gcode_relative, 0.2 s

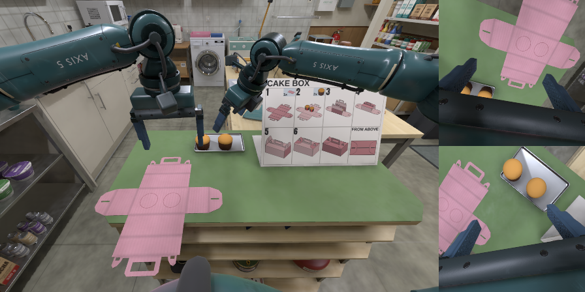R 563 -90 1073, 30 30 -91, 71 -70 0, 110. L 441 59 1095, 0 0 -100, 0 100 0, 110. Base. Head -6 39. Camera 115 -10 1343, 77 -8 -64, -11 -99 0

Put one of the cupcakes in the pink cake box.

M100 (base) 4.6 -6.6 0.1
